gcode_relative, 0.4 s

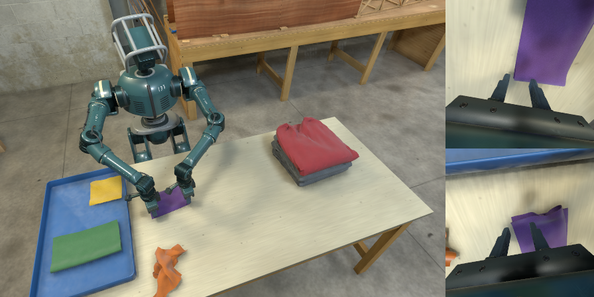R 560 -112 852, -7 -1 -100, -99 -11 7, 41. L 542 53 853, -7 0 -100, -99 -11 7, 41. Base. Camera 1324 -34 1938, -67 24 -70, 33 94 0

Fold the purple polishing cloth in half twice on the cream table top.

T1 G91 G1 X-3.8 Y1.3 Z-10.1
T2 G91 G1 X1.8 Y-8.0 Z-12.2
